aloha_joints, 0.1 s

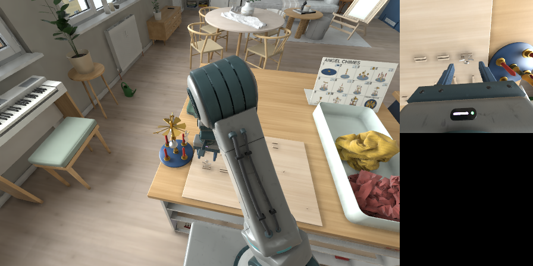R joints -46 36 -22 115 24 33 9, 461 212 109, -1 -1 -100, 3 100 -1, 59. Torso joints 614. Base. Head 10 48. Camera 2 164 784, 66 12 -74, 17 -99 0
[-0.794, 0.636, -0.380, 2.013, 0.411, 0.576, 0.164, 0.53, 0.614, 0.000, 0.000, 0.000, 0.173, 0.839]

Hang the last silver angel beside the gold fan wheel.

[-0.786, 0.651, -0.371, 2.015, 0.428, 0.557, 0.145, 0.53, 0.615, 0.000, 0.000, 0.000, 0.173, 0.839]
